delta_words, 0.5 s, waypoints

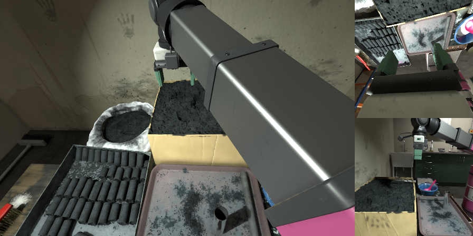R -27 261 454, 0 100 2, 99 0 -10, 83. Camera 698, -7 68 73, 100 10 0

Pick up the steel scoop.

R right 98 down 53 near 2 tipaway 7 close 14
